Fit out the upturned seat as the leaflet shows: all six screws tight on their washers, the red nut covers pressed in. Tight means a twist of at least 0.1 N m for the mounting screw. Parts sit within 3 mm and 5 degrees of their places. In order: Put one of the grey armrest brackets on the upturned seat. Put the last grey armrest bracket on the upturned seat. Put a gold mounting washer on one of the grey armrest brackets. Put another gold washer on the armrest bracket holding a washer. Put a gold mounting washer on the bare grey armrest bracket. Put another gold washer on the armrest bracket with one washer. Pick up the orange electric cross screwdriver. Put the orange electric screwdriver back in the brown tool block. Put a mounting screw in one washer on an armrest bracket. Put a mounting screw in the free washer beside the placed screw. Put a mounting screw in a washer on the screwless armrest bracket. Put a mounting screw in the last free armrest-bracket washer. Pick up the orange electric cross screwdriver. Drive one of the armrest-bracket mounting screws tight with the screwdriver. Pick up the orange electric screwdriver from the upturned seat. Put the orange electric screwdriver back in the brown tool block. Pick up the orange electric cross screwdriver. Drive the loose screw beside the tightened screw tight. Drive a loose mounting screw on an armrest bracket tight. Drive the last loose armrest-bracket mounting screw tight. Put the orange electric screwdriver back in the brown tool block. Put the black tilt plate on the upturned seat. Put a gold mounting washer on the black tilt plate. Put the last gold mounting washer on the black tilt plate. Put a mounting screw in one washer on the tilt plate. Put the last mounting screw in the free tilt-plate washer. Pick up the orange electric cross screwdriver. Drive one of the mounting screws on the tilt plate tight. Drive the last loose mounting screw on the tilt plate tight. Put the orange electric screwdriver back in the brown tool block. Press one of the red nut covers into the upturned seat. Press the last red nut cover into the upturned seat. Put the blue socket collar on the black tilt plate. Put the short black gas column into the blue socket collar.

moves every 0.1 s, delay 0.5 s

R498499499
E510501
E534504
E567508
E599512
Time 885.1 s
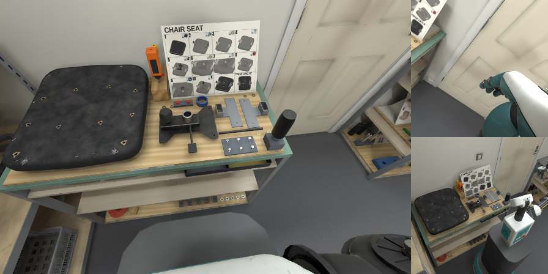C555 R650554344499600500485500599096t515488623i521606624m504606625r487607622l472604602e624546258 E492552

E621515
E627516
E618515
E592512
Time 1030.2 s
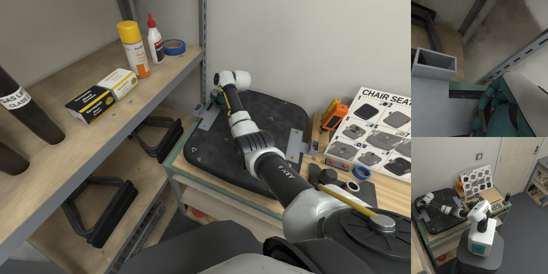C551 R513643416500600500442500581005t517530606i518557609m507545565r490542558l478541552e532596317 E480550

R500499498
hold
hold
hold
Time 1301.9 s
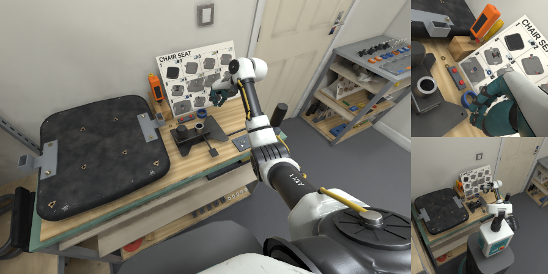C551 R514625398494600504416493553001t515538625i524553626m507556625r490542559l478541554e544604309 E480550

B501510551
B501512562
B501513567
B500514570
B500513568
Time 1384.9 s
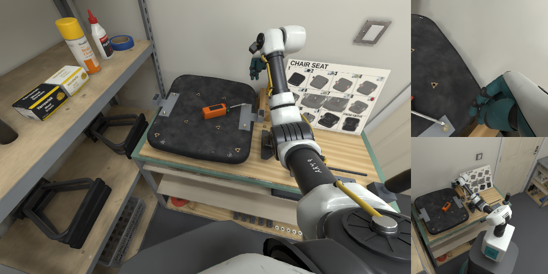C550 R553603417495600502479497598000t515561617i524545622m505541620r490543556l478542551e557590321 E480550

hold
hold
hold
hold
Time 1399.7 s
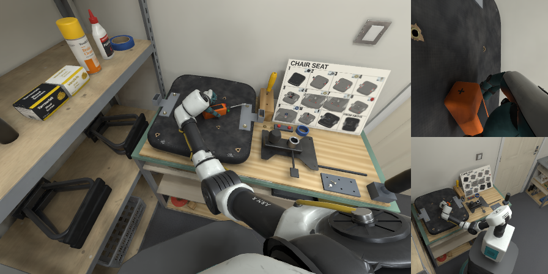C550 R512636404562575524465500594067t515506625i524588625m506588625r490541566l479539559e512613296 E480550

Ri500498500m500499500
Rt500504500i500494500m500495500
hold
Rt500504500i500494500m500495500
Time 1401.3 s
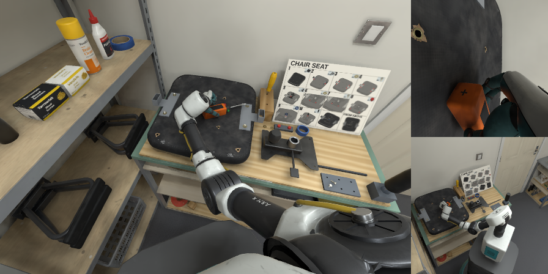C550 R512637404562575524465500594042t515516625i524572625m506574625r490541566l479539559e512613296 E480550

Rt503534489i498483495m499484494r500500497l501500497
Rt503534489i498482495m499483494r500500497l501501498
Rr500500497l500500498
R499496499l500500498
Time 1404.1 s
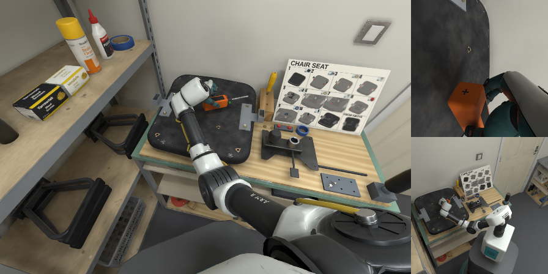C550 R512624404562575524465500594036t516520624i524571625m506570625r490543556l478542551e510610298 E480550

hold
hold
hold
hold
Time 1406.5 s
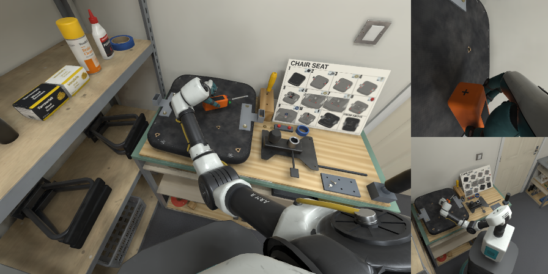C550 R512624404562575524465500594036t515520624i524571625m506570625r490543556l478542551e510610298 E480550

hold
hold
hold
hold
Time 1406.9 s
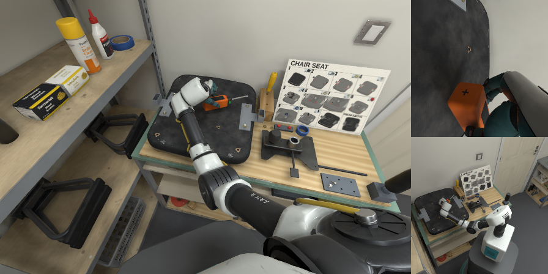C550 R512624404562575524465500594036t515520624i524571625m506570625r490543556l478542551e510610298 E480550

hold
R499489498
R500480498
R502469500503503502500
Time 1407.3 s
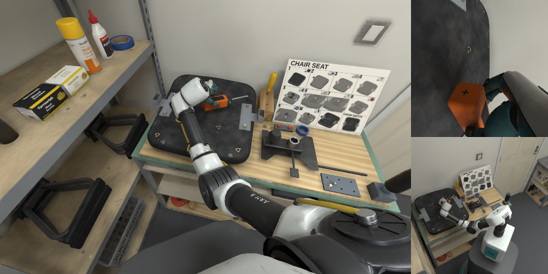C550 R512624404562575524465500594036t515520624i524571625m506570625r490543556l478542551e510610298 E480550

R506466501504506505500
R510467502507509507500
R512474502508510509500
R513479502509511510500
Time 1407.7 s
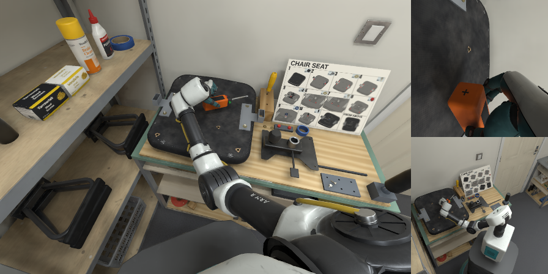C550 R512623404562575523465500594036t515520624i524571625m506570625r490543556l478542551e510610298 E480550

R514481502509512510500
R514483501508512509500
R514484502509512509500
R514485502509511509500
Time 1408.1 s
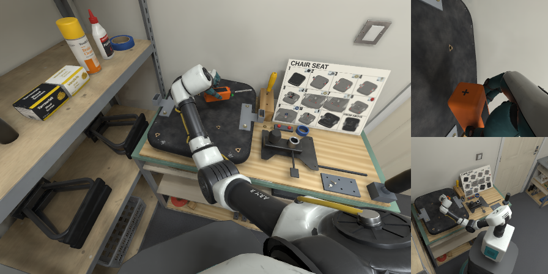C550 R514611405559577523472493596036t515520624i524571625m506570625r490543556l478542551e510607301 E480550

R513486501509511510500
R514486501509512510500
R513486502509512509500
R513486502509512509500
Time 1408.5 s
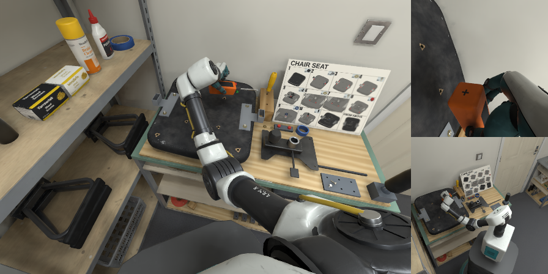C550 R520605406552582524489479597036t515520624i524570625m506570625r490543556l478542551e513607303 E480550

R513486502508511510500
R513486501509511510500
R513485501509511510500
R514486502509512509500
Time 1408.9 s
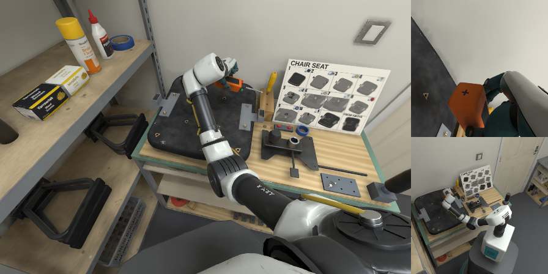C550 R526600407544586527509466594036t515520624i524570625m506570625r490543556l478542551e516607305 E480550

R515487503509512509500
R515489502508511509500
R515489502508511510500
R514490502509512510500
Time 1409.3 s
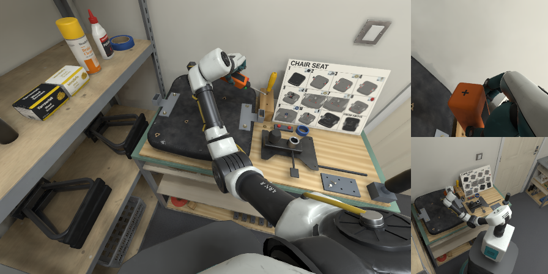C550 R531596409536588531529458586036t515520624i524570625m506570625r490543556l478542551e519606307 E480550

R514492502509512510500
R514493502509511509500
R514493502509511509500
R515494501509512510500t504534489m500482493
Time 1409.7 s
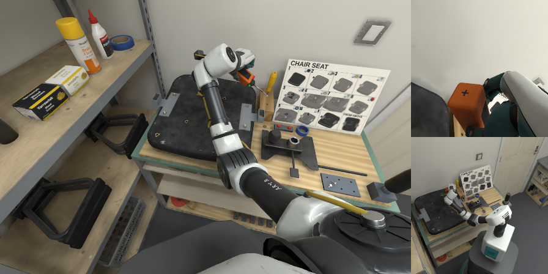C550 R537592410530588536549454574036t514520624i524570625m506570625r490543556l478542551e523605309 E480550

R515494501508512510500
R516495501508511510500
R515496501509511509500
R515498502509512509500
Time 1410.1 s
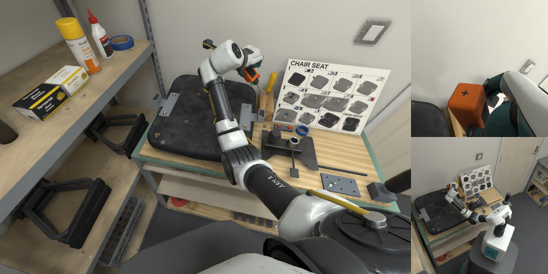C550 R543590412523587543566454559036t514520624i524570625m506570625r490543556l478542551e526603311 E480550

R516498502509512510500
R516498502509511510500
R516499502508511510500
R516499502508512510500
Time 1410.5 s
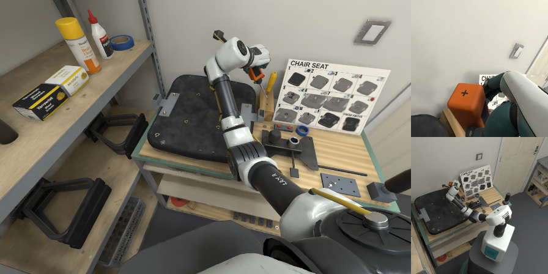C550 R549588413518585550581458541035t514520624i524570625m506570625r490543556l478542551e530602313 E480550

R516499502509512510500
R516499502509511509500
R516500503508511509500
R515500503509512510500t505534489
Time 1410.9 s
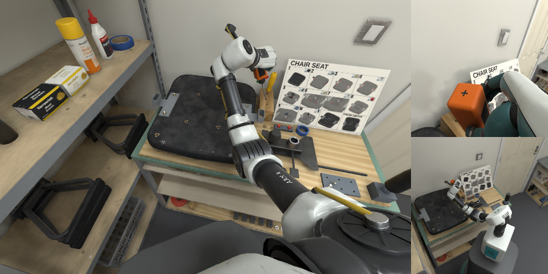C550 R556589415515580558592466522035t514520624i524570625m506570625r490543556l478542551e533601315 E480550

R515500503509512510500
R513500502508510509500
R512499502506508507500
R509498501505507505500
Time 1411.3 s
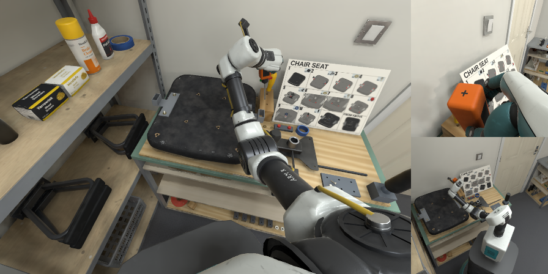C550 R562590417514575564598478503035t514520624i524570625m506570625r490543556l478542551e537599316 E480550

R506497500504505504500
hold
hold
hold
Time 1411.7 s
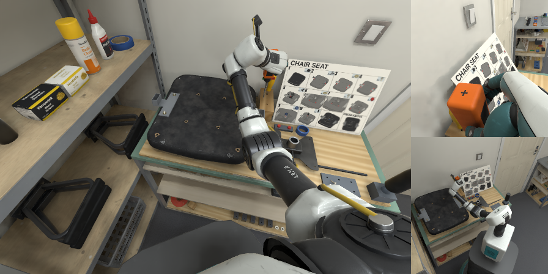C550 R569591419515569571599493486035t515520624i524570625m506570625r490543556l478542551e539597318 E480550

hold
R499498498
hold
hold
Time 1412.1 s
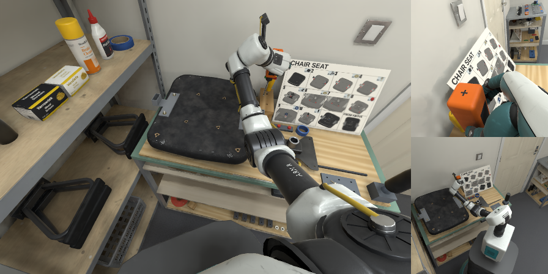C550 R572591420516566573598500478035t515520624i524570625m506570625r490543556l478542551e540595319 E480550

hold
hold
hold
hold
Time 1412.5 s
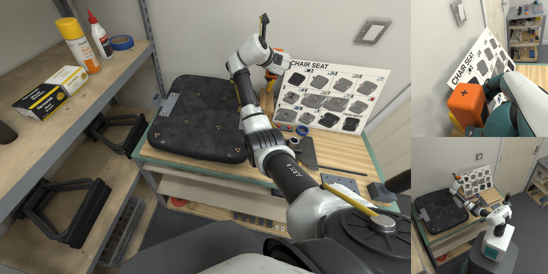C550 R572591420516566573598499479035t515520624i524570625m506570625r490543556l478542551e540595319 E480550

hold
hold
Rt506534489
hold
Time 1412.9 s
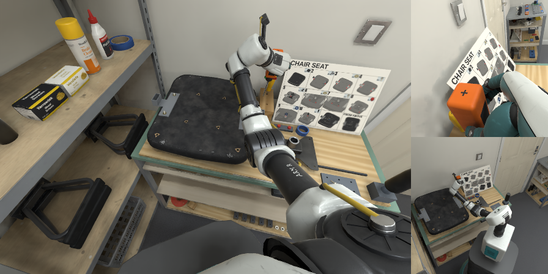C550 R572592420516566573598499479035t515520624i524570625m506570625r490543556l478542551e540595319 E480550

hold
hold
hold
hold
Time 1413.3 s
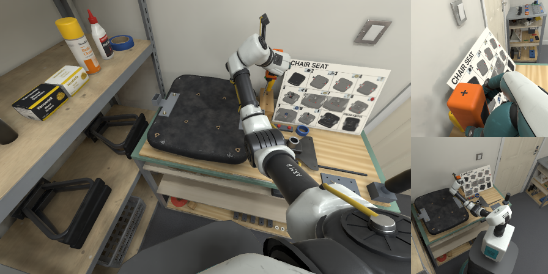C550 R572592420516566573598499479035t515520624i524570625m506570625r490543556l478542551e540595319 E480550

hold
hold
hold
Rt503534489
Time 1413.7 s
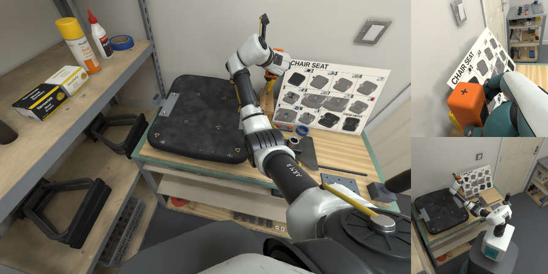C550 R572592420516566573598499479035t517519624i524570625m506570625r490543556l478542551e540595319 E480550

hold
hold
hold
hold
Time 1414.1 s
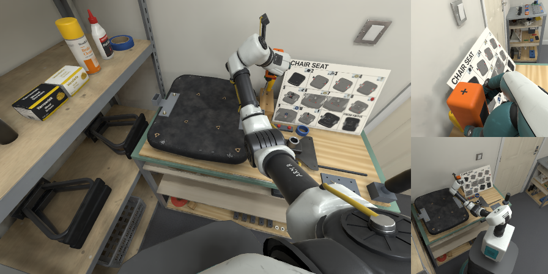C550 R572592420516566573598499479035t517519624i524570625m506570625r490543556l478542551e540595319 E480550

hold
hold
hold
hold
